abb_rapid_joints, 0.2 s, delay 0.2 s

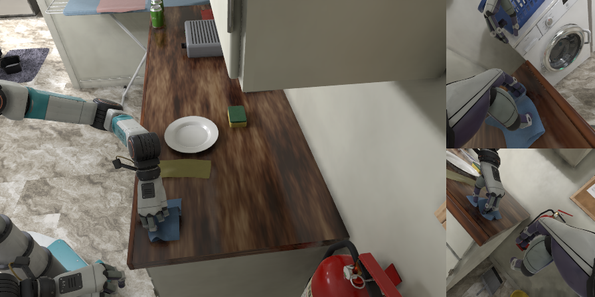R joints 81 25 -93 95 -117 29 -160, 541 120 68, 15 27 -95, 45 84 31, 32, tips 15 24 122, 23 71 123, 6 71 123, -9 32 78, -18 32 70. L joints 10 52 -1 111 70 -75 -30, 460 319 15, 5 6 -100, -69 73 1, 45, tips 15 -17 122, 24 -76 123, 6 -76 123, -8 -31 78, -18 -32 70. Torso joints 440. Camera 897 81 785, -42 55 -72, 79 61 0
T_ROB_R: MoveAbsJ [81.2,25.2,-93.5,95.5,-117.1,29.1,-160.4], vmax, fine, tool0;
T_ROB_R: g_MoveTo 32.1;
T_ROB_R: Set_thumb [15.0,23.8,122.2];
T_ROB_R: Set_index [23.4,70.5,123.0];
T_ROB_R: Set_middle [6.4,71.2,122.8];
T_ROB_R: Set_ring [-9.1,31.6,78.3];
T_ROB_R: Set_little [-18.4,32.0,70.0];
T_ROB_L: MoveAbsJ [10.2,51.6,-1.1,110.8,69.8,-75.2,-29.6], vmax, fine, tool0;
T_ROB_L: g_MoveTo 44.5;
T_ROB_L: Set_thumb [14.5,-16.7,121.6];
T_ROB_L: Set_index [23.6,-76.3,122.8];
T_ROB_L: Set_middle [6.2,-76.2,122.8];
T_ROB_L: Set_ring [-8.3,-31.3,77.9];
T_ROB_L: Set_little [-18.3,-32.3,70.3];
Set_torso [440.2];

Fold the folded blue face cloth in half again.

T_ROB_R: MoveAbsJ [81.3,25.1,-93.5,95.4,-117.0,29.1,-160.5], vmax, fine, tool0;
T_ROB_R: g_MoveTo 32.3;
T_ROB_R: Set_thumb [14.9,24.0,122.1];
T_ROB_R: Set_middle [6.4,71.1,123.3];
T_ROB_R: Set_ring [-9.2,31.5,77.7];
T_ROB_R: Set_little [-17.8,32.5,70.7];
T_ROB_L: MoveAbsJ [10.0,51.5,-1.5,110.4,69.5,-75.2,-29.9], vmax, fine, tool0;
T_ROB_L: g_MoveTo 0.0;
T_ROB_L: Set_thumb [17.0,-42.4,115.6];
T_ROB_L: Set_index [22.3,-57.4,119.6];
T_ROB_L: Set_middle [5.6,-56.5,118.7];
T_ROB_L: Set_ring [-8.2,-29.5,71.1];
T_ROB_L: Set_little [-15.7,-31.4,63.4];
